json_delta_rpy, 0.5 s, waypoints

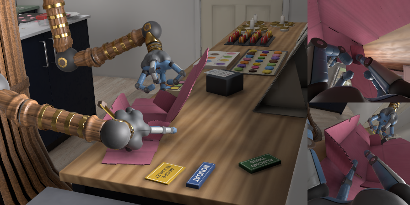R 632 -131 840, -23 91 -33, 97 25 0, 195, tips 0 -149 154, 32 6 190, -9 124 172, -20 1 187. L 625 126 872, 37 -58 -73, -1 78 -63, 15, tips 0 0 179, 35 0 132, 0 -35 132, -34 0 132. Base. Camera 1238 -1340 1411, -38 86 -34, 92 39 -5

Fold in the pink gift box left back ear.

{"right": {"position": {"x": -1.2, "y": 1.7, "z": -6.0}, "rotation": {"roll": 1.8, "pitch": 0.8, "yaw": 0.1}, "thumb": {"thumb_x": 0.0, "thumb_y": 0.1, "thumb_z": 0.1}, "index": {"index_x": -0.1, "index_y": 0.1, "index_z": 0.0}, "middle": {"middle_x": 0.2, "middle_y": -0.4, "middle_z": 0.2}, "ring": {"ring_x": -14.5, "ring_y": 0.9, "ring_z": 3.8}}, "left": {"position": {"x": 1.0, "y": 3.3, "z": -1.1}, "rotation": {"roll": -0.5, "pitch": 0.4, "yaw": -0.7}, "thumb": {"thumb_x": 0.0, "thumb_y": 0.8, "thumb_z": -0.1}, "index": {"index_x": -0.6, "index_y": 0.5, "index_z": 0.3}, "middle": {"middle_x": -0.1, "middle_y": -0.1, "middle_z": 0.4}, "ring": {"ring_x": -0.1, "ring_y": 0.0, "ring_z": -0.1}}, "base": {"forward": -0.1, "left": 0.0, "turn_left": 0.0}}
